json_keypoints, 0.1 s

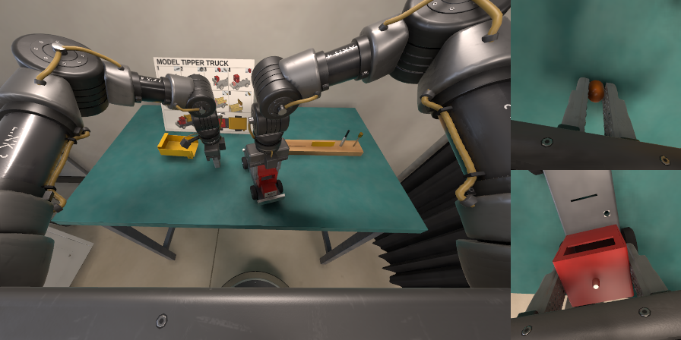R 455 -32 95, 0 -1 -100, 27 -96 1, 59. L 568 154 16, 0 0 -100, 98 18 0, 17. Base. Head 0 52. Camera 126 0 532, 62 0 -79, 0 -100 0
{"right": {"points": [455.2, -31.3, 214.6, 444.6, 5.8, 94.3, 465.8, -70.2, 94.9]}, "left": {"points": [568.7, 153.6, 135.8, 586.6, 156.8, 15.7, 550.1, 150.3, 15.8]}, "base": [0.0, 0.0, 0.000], "head": [0.002, 0.906]}

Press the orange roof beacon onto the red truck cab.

{"right": {"points": [455.4, -31.2, 213.4, 446.1, 1.2, 93.1, 464.7, -65.4, 93.7]}, "left": {"points": [568.6, 153.6, 135.8, 578.4, 155.3, 15.8, 558.2, 151.7, 15.8]}}
